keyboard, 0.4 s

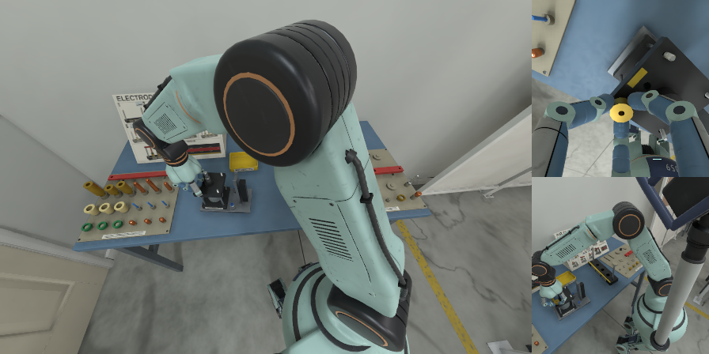R -239 511 319, 0 100 0, 99 0 12, 19, tips 0 -16 147, 16 8 146, -15 10 147. Base. Head -24 54. Camera 1520, 0 81 58, 100 0 0

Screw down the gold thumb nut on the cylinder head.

> z6 thumb 0 -17 7 index 19 9 9 middle -18 14 9
